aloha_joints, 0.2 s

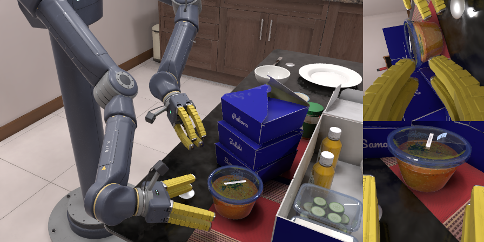R joints 48 8 92 58 152 128 -157, 670 -499 42, 78 56 -27, 59 -81 0, 110. L joints 75 -15 -127 73 1 -52 -136, 610 -340 103, 65 -68 -34, -24 25 -94, 17. Camera 816 -1118 660, -26 81 -52, 95 31 0
[1.311, -0.258, -2.216, 1.266, 0.020, -0.904, -2.373, 0.15, 0.844, 0.137, 1.597, 1.016, 2.651, 2.235, -2.743, 1.00]

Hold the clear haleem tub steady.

[1.312, -0.258, -2.216, 1.265, 0.022, -0.902, -2.373, 0.13, 0.866, 0.143, 1.622, 0.964, 2.653, 2.167, -2.725, 1.00]
